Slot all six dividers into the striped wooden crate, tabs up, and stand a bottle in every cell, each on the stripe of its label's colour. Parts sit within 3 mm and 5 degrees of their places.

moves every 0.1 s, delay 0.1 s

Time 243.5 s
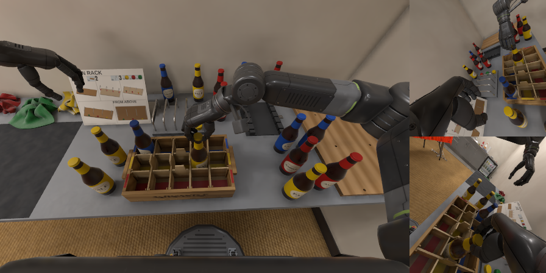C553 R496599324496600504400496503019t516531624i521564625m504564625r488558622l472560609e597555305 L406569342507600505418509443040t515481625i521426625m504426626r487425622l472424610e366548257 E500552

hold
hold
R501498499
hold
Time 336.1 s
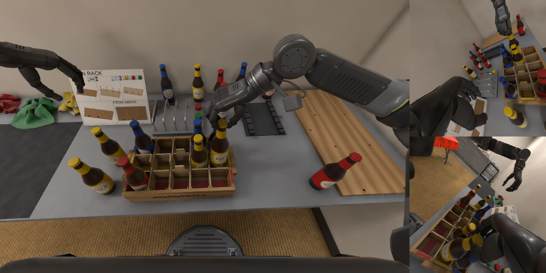C553 R514584325494600506400495497019t515530624i521565626m503563626r487558622l472560610e610555296 L406569342507600505418509443040t515481625i521426625m504426626r487425622l472424610e366548257 E500552

R501502498
hold
R502499499
hold
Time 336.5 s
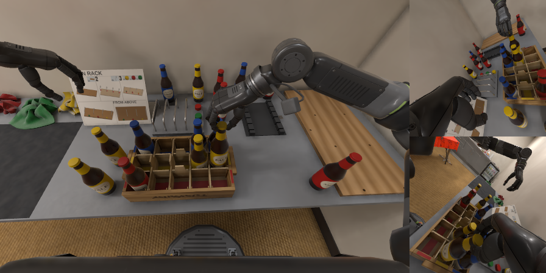C553 R513586325494600506400495497019t515530624i521565626m503563626r487558622l472560610e610556296 L406569342507600505418509443040t515481625i521426625m504426626r487425622l472424610e366548257 E500552

hold
hold
hold
hold
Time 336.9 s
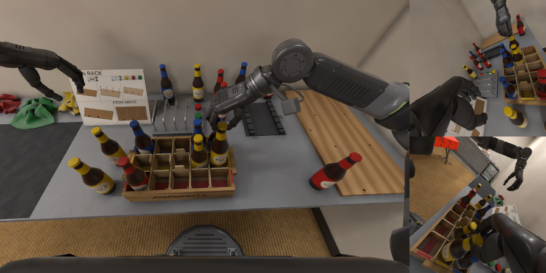C553 R514586325494600506400495497019t515530624i521565626m503563626r487558622l472560610e610556296 L406569342507600505418509443040t515481625i521426625m504426626r487425622l472424610e366548257 E500552

hold
hold
hold
R501500499
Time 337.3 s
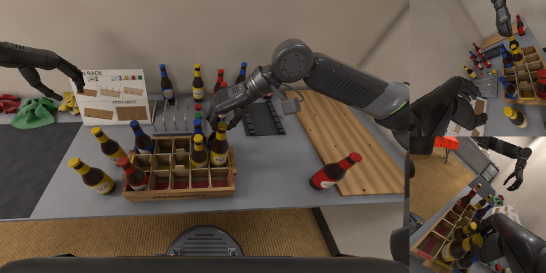C553 R514586325494600506400495497019t515530624i521565626m503563626r487558622l472560610e610556296 L406569342507600505418509443040t515481625i521426625m504426626r487425622l472424610e366548257 E500552

R501503499
R501507498
R501509498
R501511499
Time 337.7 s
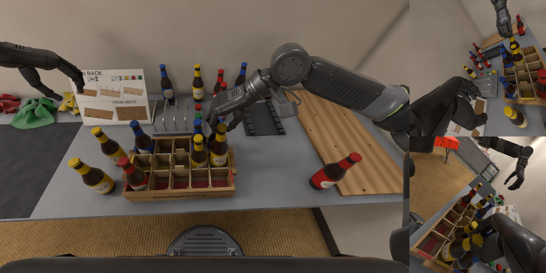C553 R514589325494600506400495497019t515530624i521565626m503563626r487558622l472560610e610557296 L406569342507600505418509443040t515481625i521426625m504426626r487425622l472424610e366548257 E500552

R501511499
R501511499e501503498
R501510499
R501510499
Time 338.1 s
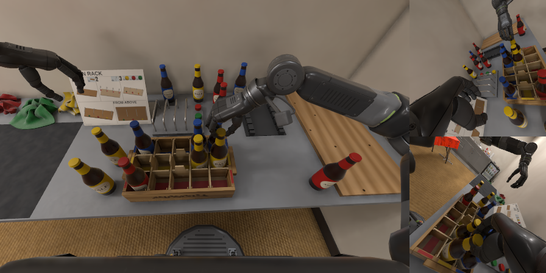C552 R513595325494600506400495497019t515530624i521565626m503563626r487558622l472560610e610560295 L406570342507600505418509443040t515481625i521426625m504426626r487425622l472424610e366549257 E500552

R502511499
R502508499
R502505499
R501501499
